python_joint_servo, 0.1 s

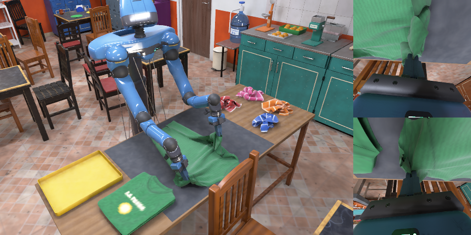R joints 8 49 51 11 -79 -28, 778 -268 877, 38 14 -91, -35 94 0, 3. L joints -13 44 78 -1 -104 3, 702 78 961, 31 -5 -95, 17 99 0, 3. Torso joints 607. Base. Camera 1562 -952 1981, -65 52 -56, 65 76 -3
right.servo_j([0.137, 0.858, 0.888, 0.198, -1.373, -0.492])
right.gripper.move(0.003)
left.servo_j([-0.223, 0.770, 1.359, -0.015, -1.815, 0.050])
left.gripper.move(0.003)
torso.move(0.607)
base.move(0.000, 0.000, 0.000)

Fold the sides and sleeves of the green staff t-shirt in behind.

right.servo_j([0.147, 0.877, 0.852, 0.221, -1.371, -0.558])
right.gripper.move(0.001)
left.servo_j([-0.183, 0.758, 1.385, -0.033, -1.842, 0.109])
left.gripper.move(0.000)
